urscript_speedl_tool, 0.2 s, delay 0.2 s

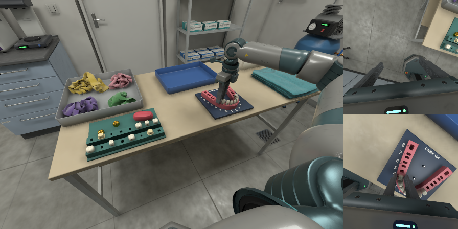R 261 458 594, 0 100 0, 70 0 71, 27. L -553 251 65, 0 100 0, 68 0 73, 128. Base. Head -28 44. Camera 516, 0 69 72, 100 0 0

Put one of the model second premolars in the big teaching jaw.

speedl(in_tool([0.001, -0.001, -0.018, 0.00, 0.00, 0.00]), a=5) # right
rq_move(188) # right
speedl(in_tool([0.000, 0.000, 0.000, 0.00, 0.00, 0.00]), a=5) # left
rq_move(0) # left
set_base([0.000, 0.000, 0.00])
set_head([0.00, 0.00])
